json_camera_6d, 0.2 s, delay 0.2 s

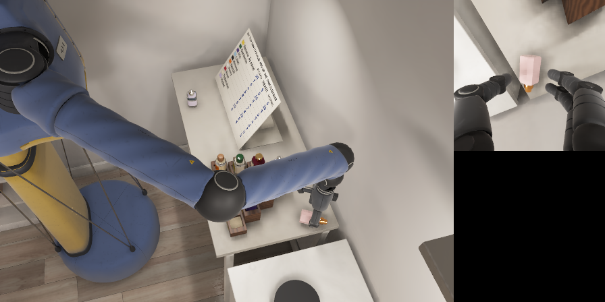R 313 218 1512, -2 55 83, 27 -80 54, 67, tips 0 -46 177, 15 44 178, -15 44 178. Base. Camera 1456, 1 -55 -83
{"arm": {"position": [0.313, 0.218, 1.512], "rotation": [-0.964, -0.231, 0.134, 0.266, -0.800, 0.538], "gripper": 0.067, "thumb": [0.000, -0.046, 0.177], "index": [0.015, 0.044, 0.178], "middle": [-0.015, 0.044, 0.178]}, "base": [0.000, 0.000, 0.000]}

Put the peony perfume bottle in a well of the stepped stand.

{"arm": {"position": [0.312, 0.238, 1.540], "rotation": [-0.964, -0.228, 0.139, 0.267, -0.801, 0.536], "gripper": 0.068, "thumb": [0.000, -0.046, 0.177], "index": [0.015, 0.044, 0.178], "middle": [-0.015, 0.045, 0.178]}, "base": [0.000, 0.000, 0.000]}
